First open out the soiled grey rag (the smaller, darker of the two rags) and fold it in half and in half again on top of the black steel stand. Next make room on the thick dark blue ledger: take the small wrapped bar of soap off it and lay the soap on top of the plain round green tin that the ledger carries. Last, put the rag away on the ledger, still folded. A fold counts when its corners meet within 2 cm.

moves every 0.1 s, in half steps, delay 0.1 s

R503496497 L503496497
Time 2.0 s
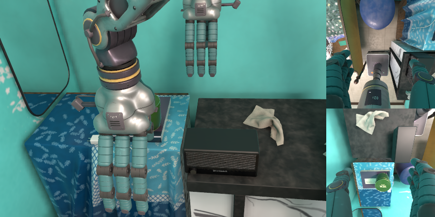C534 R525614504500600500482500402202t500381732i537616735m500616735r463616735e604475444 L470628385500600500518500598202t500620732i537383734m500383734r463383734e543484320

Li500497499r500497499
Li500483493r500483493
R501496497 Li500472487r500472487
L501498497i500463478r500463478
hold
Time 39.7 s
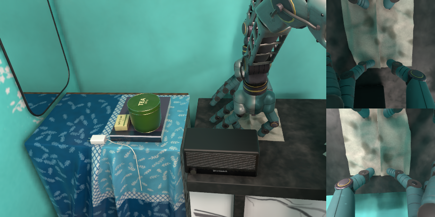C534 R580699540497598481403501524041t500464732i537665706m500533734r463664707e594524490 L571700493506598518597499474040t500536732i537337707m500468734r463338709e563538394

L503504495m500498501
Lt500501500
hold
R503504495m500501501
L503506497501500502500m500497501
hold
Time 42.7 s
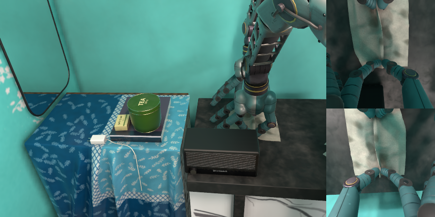C534 R581699540498598482403502524000t500483733i537662708m500510736r463662708e594524489 L572699493506598518597499474000t500518733i537336707m500492736r463339710e563538394

Rt500520491i500490508m500472486r500490508 Lt500493499
Ri500490508r500490508 L499506496t500497499
Ri500490507r500490507 Lt500492497i500504503m500512495r500499499
Ri500489507r500489507 L499504496t500487494i500510508m500521490r500504503
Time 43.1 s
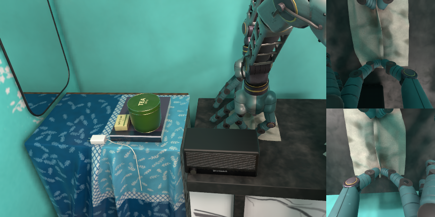C534 R580699540498598482403502524000t500483733i537651717m500510736r463651717e594524489 L572699493506598519597499474000t500515733i537336707m500492736r463339710e563538394

Ri500489507r500489507 Lt500483492i500510508m500527486r500509507
Ri500489506r500489506 Li500510508r500510508
Ri500489506r500489506 L501506497i500510507r500507505
Ri500489506r500489506 Li500511507r500504503
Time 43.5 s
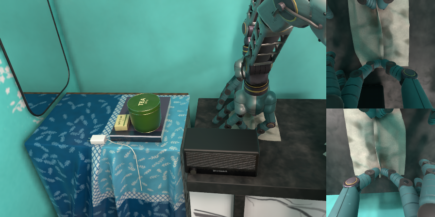C534 R580699540498598482403502524000t500483733i537635727m500510736r463635727e594524489 L572699493506598519597499474000t500515732i537350717m500493735r463354721e563538394

Ri500490505r500489505 Li500511507r500503502
Ri500492504 Li500511507m500526487r500501500
Li500511506r500501500
Li500511506r500503501
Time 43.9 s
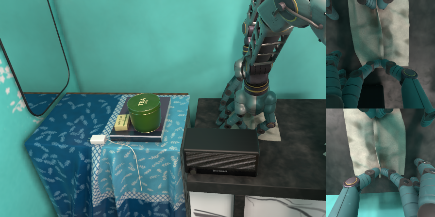C534 R580699540497598482403502524000t500483733i537625732m500510736r463626731e594524489 L572699493506598519597499474000t500515732i537363726m500493735r463358724e564538394

Li500511506r500507504
Li500509505r500508505
Lr500508504
hold
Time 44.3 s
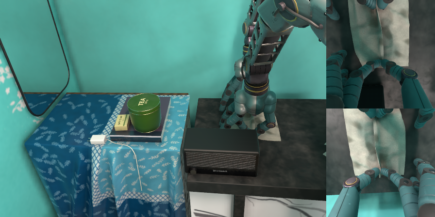C534 R580699540497598482403502524000t500483733i537625732m500510736r463625731e594524489 L572699493506598519597499474000t500515732i537375732m500493735r463366729e564538394

Lr500503501
Lr500505502
Lr500505502
Lr500505502
R499494496 L501496497r500504501
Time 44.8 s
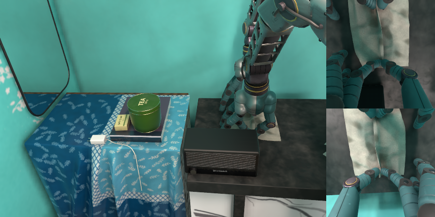C534 R580699540497598482403502524000t500483733i537625732m500510736r463625731e594524489 L572699493506598519597499474000t500515732i537375732m500493735r463373731e564538394

R499482496 L501484496r500503501
R501462496 L501468496t500488494i500496498m500520489r500497499
R503444495t500518493i500499500m500475489r500499501 L503456495t500503498i500479489m500500496r500481490
R503438497t500513495i500498501m500483493r500498501 L504462492t500515500i500478488m500480499r500471483
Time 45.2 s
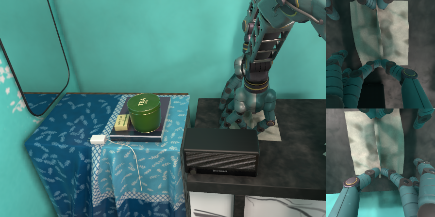C534 R580693540497598482403501524000t500483733i537624732m500510736r463624732e595519487 L571695493505598519597500474000t500515731i537369729m500492734r463369729e564533392

R503444497t500512495m500484493r500499501 L503474495t500521501i500474484m500476500r500476485
R502456499t500514495i500501500m500481492 L501486497i500481486m500477501r500480486
R500470500t500515494m500479491r500501500 Li500484487m500488501r500486489
R500482500t500517493m500476489 Li500490492
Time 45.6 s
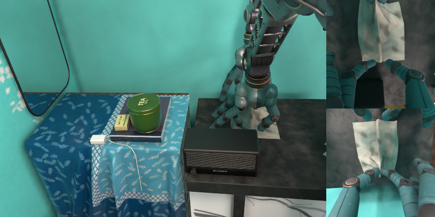C534 R580684540496598482403501524000t500483733i537624733m500510736r463624733e597513484 L571691492505598519597500474038t500535732i537341711m500468734r463340710e564531391

R501490497t500518492m500474488
Rt500514495i500499500m500481492r500499500
Rt500511496i500498500m500485494 Li500499499
Ri500499500
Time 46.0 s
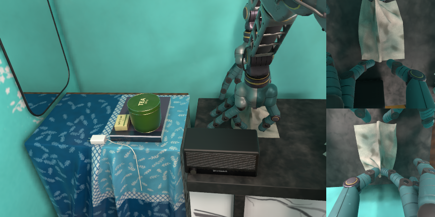C534 R580683540497598482403501524000t500483733i537624733m500511736r463623733e597512483 L571692492505598519597500474041t500536732i537338709m500467735r463336707e564531391

hold
Ri500501500r500501500
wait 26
L502498499t500498499i500498498m500501500
L502506506500502500500t500497499m500502499
L503518516502502499500t500494498i500501501m500508498r500504503
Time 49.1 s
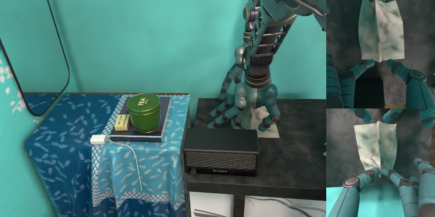C534 R580683540497598482403501524000t500483733i537624733m500511736r463624733e597513484 L571692492505598519597500474040t500536732i537338708m500467735r463336707e564531391

L502526520502502499500t500499500i500498498m500502500r500501500
L502526520504502499500t500495499i500500499m500507498r500504503
L501524510t500501501i500497497m500498501r500497498
L501520502i500494495r500497498
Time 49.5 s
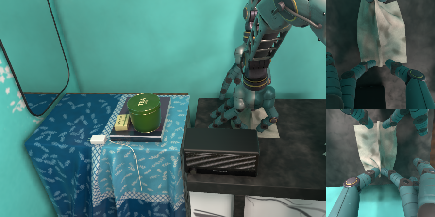C534 R580683540497598482403501524000t500483733i537624733m500511736r463624733e597513483 L572698497507598519596499472030t500532731i537342712m500473733r463339709e563540395

L501512497i500494494
Li500495495
Li500499499m500498501r500499499
hold
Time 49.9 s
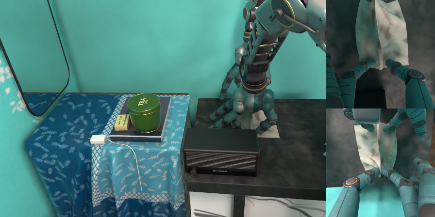C534 R580683540497598482403501524000t500483733i537624733m500511736r463624733e597513483 L572700497507598520596499472033t500532732i537337707m500471734r463337708e563541395

hold
Lm500497501
Lt500502501
hold
Lm500496502
hold
Lt500502501
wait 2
Lt500496500m500503500
Lt500495500m500504500
Lm500505500
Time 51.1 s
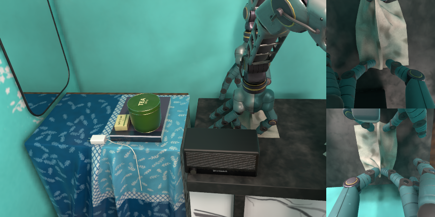C534 R580683540497598482403501524000t500483733i537624733m500511736r463624733e597513484 L572699497507598520596499472032t500532732i537336707m500471735r463338708e563540395

Lt500495500m500505500
Lt500495500m500505500
Lt500495500m500505500
Lt500495500m500505500
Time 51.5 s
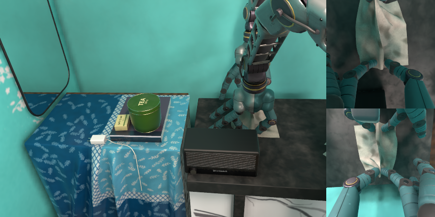C534 R580683540497598482403501524000t500483733i537624733m500511736r463624733e597513484 L572699497507598520596499472021t500527732i537336707m500478734r463338708e563541395

Lt500495500m500505500
Lt500495500m500505500
Lt500495500m500505500
Lt500495500m500505500
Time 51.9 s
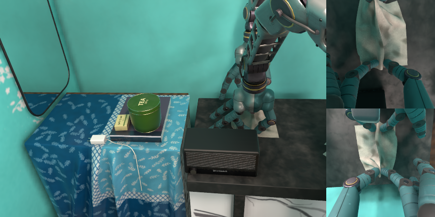C534 R580683540497598482403501524000t500483733i537624733m500511736r463624733e597513484 L572699497508598520596498472011t500523732i537336707m500483734r463338708e563541395

L499504496t500495500m500505500
Lt500495500m500505500
L499502496t500494500m500505500
Lm500506500
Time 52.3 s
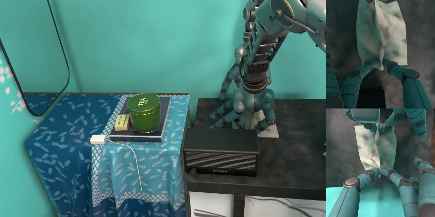C534 R580683540497598482403501524000t500483733i537624733m500511736r463624733e597513484 L572699497508598520596498472003t500519732i537336707m500488735r463338708e563541395

Lt500494500m500506500
L499504496t500498499m500503499
Lt500491497i500503502m500511495r500500499
L499504496t500485494i500508507m500520491r500504504
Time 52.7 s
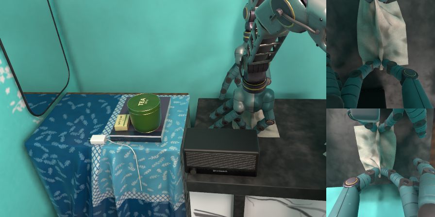C534 R580683540497598482403501524000t500483733i537624733m500511736r463624733e597513484 L572699497507598520596498472001t500518733i537337708m500489736r463339709e563541395

Lt500480492i500510508m500528487r500509507
L499502496i500510508r500510508
Li500510508m500527487r500510508
Li500510507r500510507
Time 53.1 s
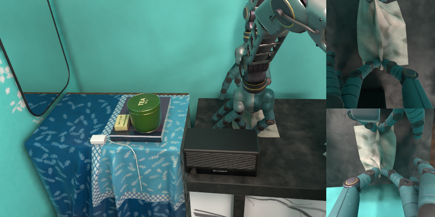C534 R580683540497598482403501524000t500483733i537624733m500511736r463624733e597513484 L572699497507598520596498472000t500518733i537349717m500490736r463350719e563541395

Li500511507
Li500511507r500505503
Li500511506r500507504
Li500511506r500508504
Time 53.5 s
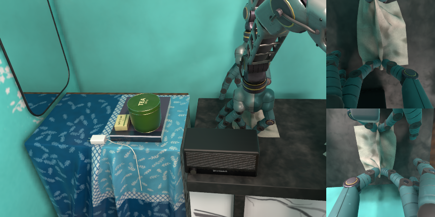C534 R580683540497598482403501524000t500483733i537624733m500511736r463624733e597513484 L572699497507598520596498472000t500518733i537362726m500490736r463359724e563540395

Li500509505r500507504
Li500509504r500507504
Lr500507503
Lr500505502
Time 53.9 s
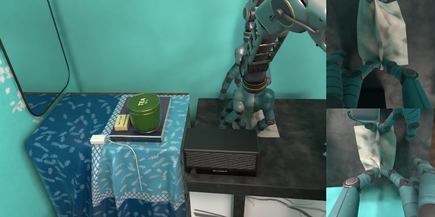C534 R580683540497598482403501524000t500483733i537624733m500511736r463624733e597513484 L572699497507598520596498472000t500518733i537374731m500490736r463369730e563540395

Li500502501r500504501
Lr500505502
Lr500505502
hold
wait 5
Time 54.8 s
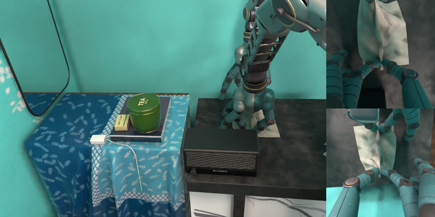C534 R580683540497598482403501524000t500483733i537624733m500511736r463624733e597513484 L572699498507598520596499472000t500518733i537376732m500490736r463374731e563540395

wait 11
R499486498 L498482488
R495474497 L496460482
R492464496 L495436478
R491462497 L495424477
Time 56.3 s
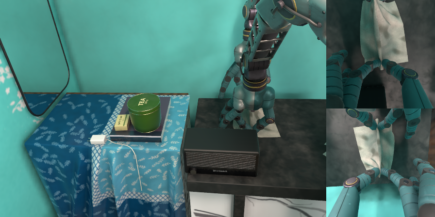C534 R579679540497598482403501524000t500483733i537624733m500511736r463624733e597510482 L571693495506598521596499472000t500518733i537376732m500490736r463375732e563533392

R489464499 L489422480
R485464500t500512495i500501500m500483493 L486424488
R484464503t500514494m500481491 L481428493
R484464503t500515493m500479490 L480428496
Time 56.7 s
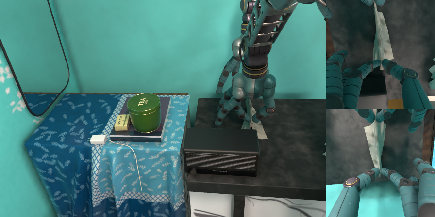C534 R576673541497598482403501524000t500483733i537625732m500511736r463624733e597507479 L568677493506598521596500472000t500518733i537376732m500490736r463375732e562523385

R487468500t500517493m500476489 L482438495
R489472499t500518492m500474488 L488452495
R496482499t500520491m500472486 L494474496
R500490500
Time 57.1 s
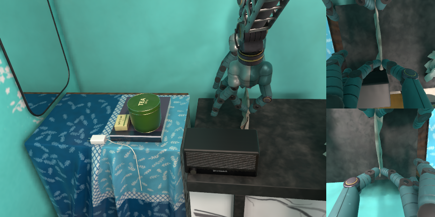C534 R573668541497598482403501524000t500483733i537625732m500511736r463624733e597505477 L565668493507598521596499472000t500518733i537376732m500490736r463375732e560518382

Lt500482492m500525488
Lt500481492m500527487
Ri500499500
hold
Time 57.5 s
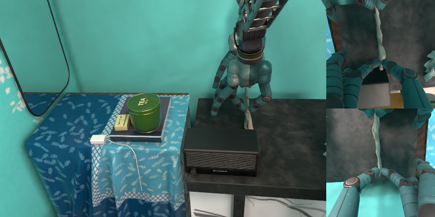C534 R573668541497598481403501524000t500483733i537624733m500511736r463624733e597505477 L565668493507598520596499472000t500518733i537376732m500490736r463375732e560519382

hold
hold
hold
hold
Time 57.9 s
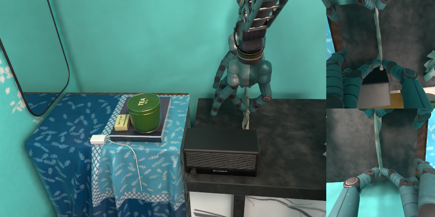C534 R573668541497598481403501524000t500483733i537624733m500511736r463624733e597505477 L565668493507598520596499472000t500518733i537376732m500490736r463375732e560519382

hold
hold
hold
hold
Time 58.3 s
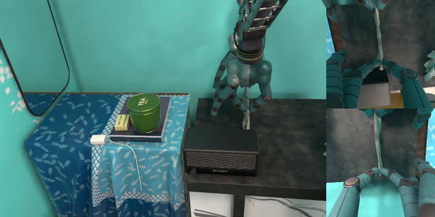C534 R573668541497598481403501524000t500483733i537624733m500511736r463624733e597505478 L565668493507598520596499472000t500518733i537376732m500490736r463375732e560519382

hold
hold
hold
hold
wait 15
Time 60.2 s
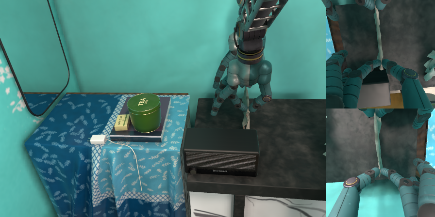C534 R573668541497598481403501524000t500483733i537624733m500511736r463624733e597505478 L565668493507598520596499472000t500518733i537376732m500490736r463375732e560519382

hold
hold
hold
hold
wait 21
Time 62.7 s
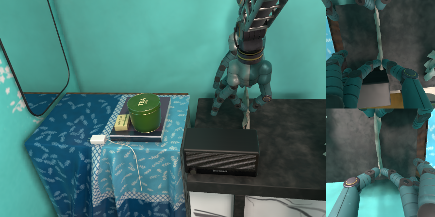C534 R573668541497598481403501524000t500483733i537624733m500511736r463624733e597505478 L565668493507598520596499472000t500518733i537376732m500490736r463375732e560519382

hold
hold
hold
hold
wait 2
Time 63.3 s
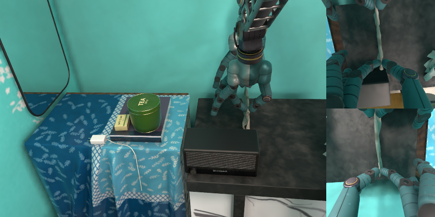C534 R573668541497598481403501524000t500483733i537624733m500511736r463624733e597505478 L565668493507598520596499472000t500518733i537376732m500490736r463375732e560519382

hold
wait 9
R498502501 L497514499
R492510501 L492532502e489540518
R485512500t500518492m500475488 L487546504e484550522
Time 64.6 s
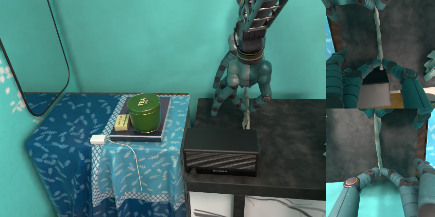C534 R573668541497598481403501524000t500483733i537624733m500511736r463624733e596506478 L564670493507598520596499472000t500518733i537376732m500490736r463375732e560521383

R481510500t500516493m500478490r500499500 L481542506
R477504499t500511496i500499500m500484494r500498500 L475526506
R473500500m500485494r500499500 L470510503
R469496502r500501500 L467502502
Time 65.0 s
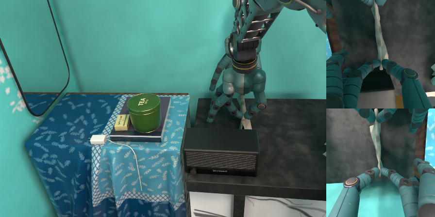C534 R568671541497598481403501524000t500483733i537623733m500511736r463622733e594508479 L559678495507598519596499472000t500518733i537376732m500490736r463375732e556528385

R469496502i500501500 L468500504t500485494i500501500m500521491r500502501
R471496501 L470492503t500489496m500514494
R475494502 L477482501
R487488500 L491466497
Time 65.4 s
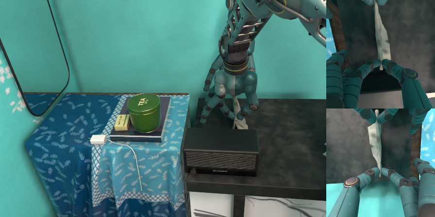C534 R561671542497598481403502524000t500483733i537624733m500511736r463624733e591510479 L553678496507598520596499472000t500518733i537377733m500490736r463377733e553530384

R501482497 L504456494i500499500r500499500
R510478499 L511452494m500516493
R512480498 L510458493m500515494
L504474494
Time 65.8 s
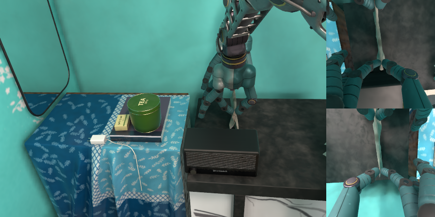C534 R561668543497598482403501524000t500483733i537624733m500511736r463624733e592508478 L553669495506598521596499472000t500518733i537376732m500490736r463376733e554524382

R501496497
Lm500516493
Lm500515494
R503494497
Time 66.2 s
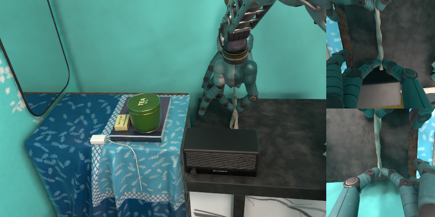C534 R561668543497598482403501524000t500483733i537624733m500511736r463624733e592508478 L553668495507598520596499472000t500518733i537376732m500490736r463376733e554523382

hold
hold
hold
L501496497
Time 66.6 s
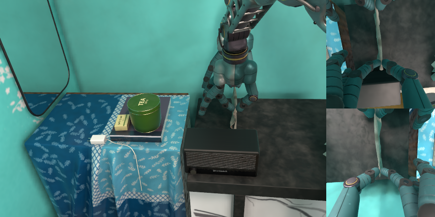C534 R561668543497598482403501524000t500483733i537624733m500511736r463624733e592508478 L553668495507598520596499472000t500518733i537376732m500489736r463376733e554523382

hold
hold
R505498496 L505498496
R521508493 L521508493
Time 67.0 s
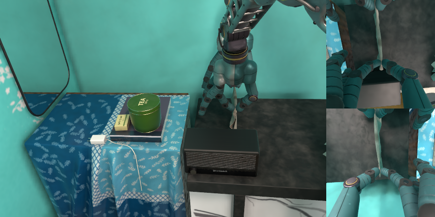C534 R561668543497598482403501524000t500483733i537624733m500511736r463624733e592508478 L553668495507598520596499472000t500518733i537376732m500489736r463376733e554523382

R539520492 L539520490
R558530490t500512495m500483493 L557530488m500516493
R563534488 L563534488m500515494
R565536486t500514495i500501500m500481492 L565536486t500488495m500517492
